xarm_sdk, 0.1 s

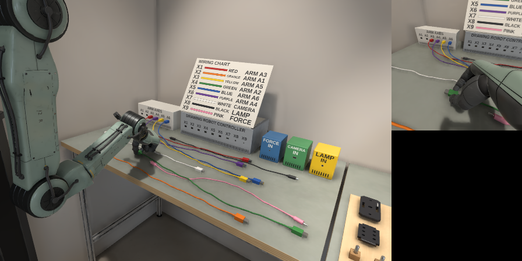R 295 384 18, -29 40 -87, 81 58 0, 3, tips 21 40 149, 22 71 150, 8 52 86, -13 48 77. Base. Camera 278 -614 493, 24 90 -36, 97 -24 4
arm.set_servo_cartesian([295.3, 384.1, 18.5, -179.8, -29.9, 125.6])
arm.set_gripper_position(19)
arm.move_thumb(20.9, 39.8, 148.6)
arm.move_index(21.6, 70.5, 150.0)
arm.move_middle(8.3, 52.5, 86.5)
arm.move_ring(-13.3, 48.4, 77.1)
base.move(0.0, 0.0, 0.0)

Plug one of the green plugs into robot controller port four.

arm.set_servo_cartesian([295.5, 384.2, 17.5, -179.8, -29.9, 125.7])
arm.set_gripper_position(0)
arm.move_thumb(21.9, 57.5, 142.9)
arm.move_index(24.4, 54.3, 144.2)
arm.move_middle(8.3, 52.5, 82.7)
arm.move_ring(-13.3, 48.4, 74.2)
base.move(-0.3, 0.0, 0.0)
